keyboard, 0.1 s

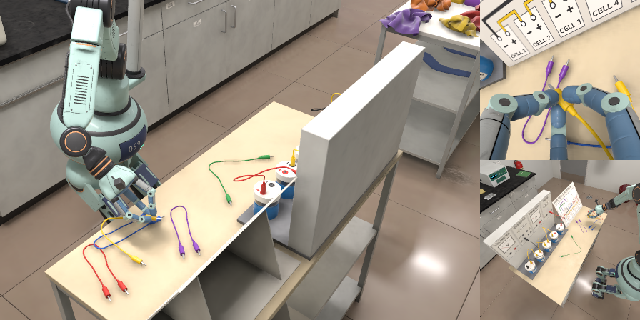R -207 877 906, 68 68 -27, -73 67 -14, 8, tips 0 -10 143, 12 4 144, -12 5 144. Base. Camera 984, 1 61 79, 100 -2 0

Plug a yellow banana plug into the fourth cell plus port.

> d5 r5 w4 k2 q2 j1 x8
